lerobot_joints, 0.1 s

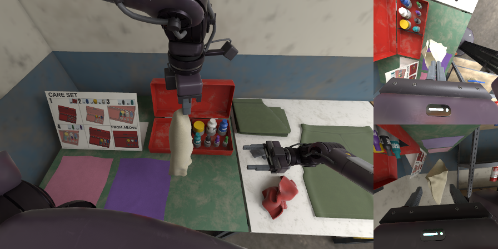R joints 61 44 -95 65 -39 76 20, 467 -115 198, -26 96 -9, -96 -27 0, 70. L joints 149 27 -123 116 -66 45 -73, 407 109 451, 0 0 -100, -91 -42 0, 2. Torso joints 854. Base. Head 17 52. Camera 128 21 758, 59 18 -79, 30 -96 0
{"right_j1.pos": 61.1, "right_j2.pos": 43.7, "right_j3.pos": -95.2, "right_j4.pos": 65.4, "right_j5.pos": -38.7, "right_j6.pos": 75.5, "right_j7.pos": 19.5, "right_grip.pos": 64, "left_j1.pos": 148.8, "left_j2.pos": 27.4, "left_j3.pos": -123.2, "left_j4.pos": 115.8, "left_j5.pos": -66.2, "left_j6.pos": 44.6, "left_j7.pos": -72.7, "left_grip.pos": 2, "t1.pos": 853.8, "forward.pos": 0.0, "left.pos": 0.0, "turn_left.pos": 0.0, "pan.pos": 17.2, "tilt.pos": 51.7}

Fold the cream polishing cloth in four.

{"right_j1.pos": 61.1, "right_j2.pos": 43.7, "right_j3.pos": -95.2, "right_j4.pos": 65.4, "right_j5.pos": -38.7, "right_j6.pos": 75.5, "right_j7.pos": 19.5, "right_grip.pos": 64, "left_j1.pos": 148.8, "left_j2.pos": 27.4, "left_j3.pos": -123.2, "left_j4.pos": 115.8, "left_j5.pos": -66.2, "left_j6.pos": 44.6, "left_j7.pos": -72.8, "left_grip.pos": 0, "t1.pos": 853.8, "forward.pos": -0.1, "left.pos": 0.0, "turn_left.pos": 0.0, "pan.pos": 17.2, "tilt.pos": 51.7}
